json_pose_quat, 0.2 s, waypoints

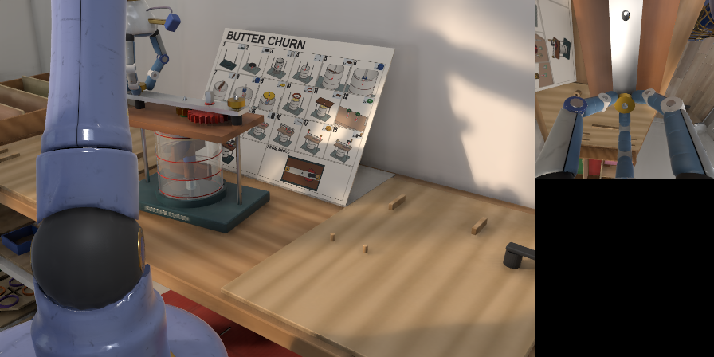R 433 377 213, 0 0 -100, -94 33 0, 24, tips 0 -20 146, 18 10 146, -17 10 146. Base. Camera -228 -477 475, 71 59 -39, 64 -77 -1
{"arm": {"position": [0.433, 0.377, 0.213], "rotation": [0.000, 0.578, -0.816, -0.001], "gripper": 0.024, "thumb": [0.000, -0.020, 0.146], "index": [0.018, 0.010, 0.146], "middle": [-0.017, 0.010, 0.146]}, "base": [0.000, 0.000, 0.000]}

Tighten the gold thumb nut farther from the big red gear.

{"arm": {"rotation": [0.000, 0.423, -0.906, -0.001], "gripper": 0.009, "thumb": [0.000, -0.013, 0.143], "index": [0.008, 0.005, 0.142], "middle": [-0.008, 0.003, 0.141]}}
